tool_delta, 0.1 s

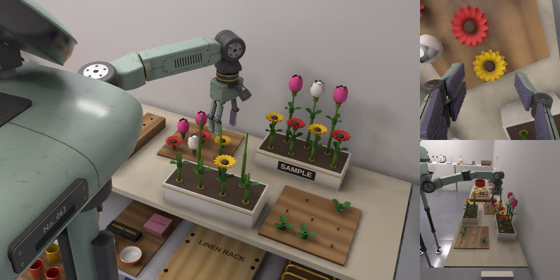R 71 701 1150, 0 100 0, 73 0 68, 63. Base. Camera 799, 2 55 83, 100 -4 0

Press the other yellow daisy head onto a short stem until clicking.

R500500511
